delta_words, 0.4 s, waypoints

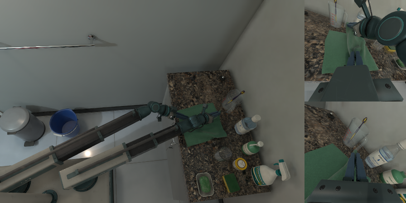R 506 1113 479, 81 41 43, 59 -50 -64, 4. L 299 1110 438, 91 40 -11, 8 -43 -90, 4. Camera 2075, 7 90 44, 100 -7 0

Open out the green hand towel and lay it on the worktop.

R left 5 down 33 away 19 tipnear 8 tipleft 6 close 4 L left 4 down 34 away 18 tipnear 5 ccw 8 tipleft 9 close 4
